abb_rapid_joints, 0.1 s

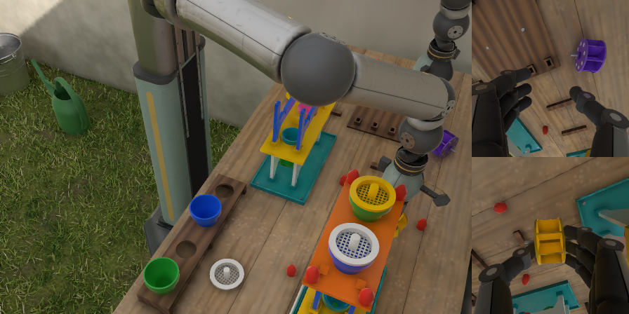R joints 93 28 -121 87 -61 2 -102, 557 -193 113, 1 -2 -100, -31 -95 2, 33, tips 0 -26 144, 23 25 146, 0 25 146, -23 25 147. L joints 101 25 -128 93 -57 8 -51, 546 174 143, 0 1 -100, 88 -47 0, 52, tips 0 36 145, 23 -34 146, 0 -34 146, -23 -34 146. Torso joints 769. Base. Camera 530 -895 943, -31 62 -72, 90 44 -1
T_ROB_R: MoveAbsJ [92.5,27.9,-120.8,87.4,-61.4,2.4,-102.0], vmax, fine, tool0;
T_ROB_R: g_MoveTo 32.6;
T_ROB_R: Set_thumb [0.0,-25.6,144.2];
T_ROB_R: Set_index [23.0,24.8,146.5];
T_ROB_R: Set_middle [0.0,24.7,146.4];
T_ROB_R: Set_ring [-23.0,24.6,146.6];
T_ROB_L: MoveAbsJ [100.6,25.5,-127.7,93.3,-56.7,7.6,-50.9], vmax, fine, tool0;
T_ROB_L: g_MoveTo 52.4;
T_ROB_L: Set_thumb [0.0,36.2,144.6];
T_ROB_L: Set_index [23.0,-34.4,146.3];
T_ROB_L: Set_middle [0.0,-33.9,146.3];
T_ROB_L: Set_ring [-23.0,-34.0,146.4];
Set_torso [769.3];
Set_base [0.0,0.0,0.0];

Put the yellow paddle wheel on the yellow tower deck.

T_ROB_R: MoveAbsJ [95.6,28.9,-118.0,95.1,-65.8,2.2,-88.0], vmax, fine, tool0;
T_ROB_R: g_MoveTo 17.5;
T_ROB_R: Set_thumb [0.0,-10.1,139.7];
T_ROB_R: Set_index [23.0,14.8,144.5];
T_ROB_R: Set_middle [0.0,16.2,144.3];
T_ROB_R: Set_ring [-23.0,14.2,143.6];
T_ROB_L: MoveAbsJ [100.4,25.5,-127.6,93.1,-56.8,7.4,-51.0], vmax, fine, tool0;
T_ROB_L: g_MoveTo 52.6;
T_ROB_L: Set_thumb [0.0,36.7,144.6];
T_ROB_L: Set_index [23.0,-33.9,146.4];
T_ROB_L: Set_middle [0.0,-34.1,146.4];
T_ROB_L: Set_ring [-23.0,-34.2,146.5];
Set_torso [770.5];
Set_base [0.1,0.0,0.0];
